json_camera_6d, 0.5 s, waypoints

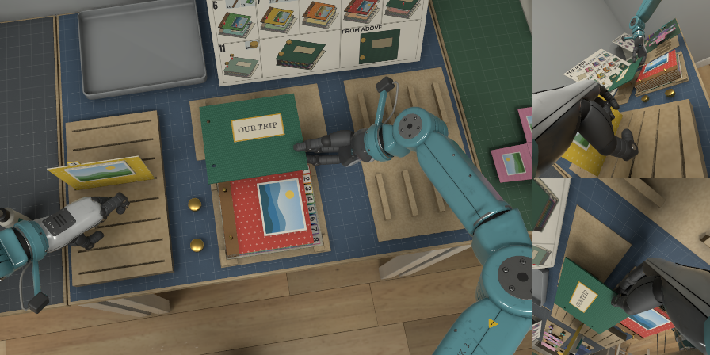R 64 -53 963, -99 2 11, 11 30 95, 0, tips 15 42 123, 21 53 125, 4 53 125. L -266 79 915, 30 12 95, -67 73 12, 27, tips 16 -18 107, 16 -77 107, 6 -43 74. Base. Camera 979, 0 -30 -95
{"right": {"position": [0.064, -0.053, 0.963], "rotation": [0.015, -0.954, 0.299, 0.105, 0.299, 0.948], "gripper": 0.000, "thumb": [0.015, 0.042, 0.123], "index": [0.021, 0.053, 0.125], "middle": [0.004, 0.053, 0.125]}, "left": {"position": [-0.266, 0.079, 0.915], "rotation": [0.680, 0.668, -0.302, -0.669, 0.734, 0.118], "gripper": 0.027, "thumb": [0.016, -0.018, 0.107], "index": [0.016, -0.077, 0.107], "middle": [0.006, -0.043, 0.074]}, "base": [0.000, 0.000, 0.000]}

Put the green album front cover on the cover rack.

{"right": {"position": [0.037, -0.087, 0.996], "rotation": [0.011, -0.956, 0.292, 0.128, 0.291, 0.948], "gripper": 0.000, "thumb": [0.022, 0.084, 0.094], "index": [0.018, 0.025, 0.108], "middle": [0.005, 0.036, 0.115]}, "left": {"position": [-0.266, 0.079, 0.915], "rotation": [0.680, 0.668, -0.303, -0.669, 0.734, 0.119], "gripper": 0.027, "thumb": [0.016, -0.017, 0.107], "index": [0.016, -0.077, 0.108], "middle": [0.006, -0.043, 0.074]}, "base": [0.000, 0.000, 0.000]}
